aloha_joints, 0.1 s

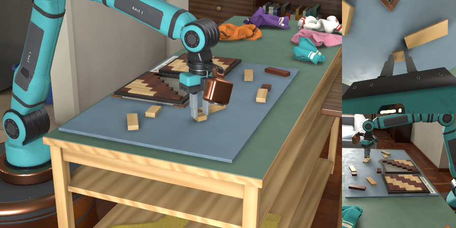R joints 25 18 89 0 73 24, 761 -318 32, 0 0 -100, 76 66 0, 29. Camera 938 -1744 612, -17 91 -38, 98 18 -1
[0.428, 0.313, 1.545, 0.004, 1.279, 0.427, 0.26]

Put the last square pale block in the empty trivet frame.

[0.428, 0.310, 1.532, 0.005, 1.296, 0.432, 0.17]
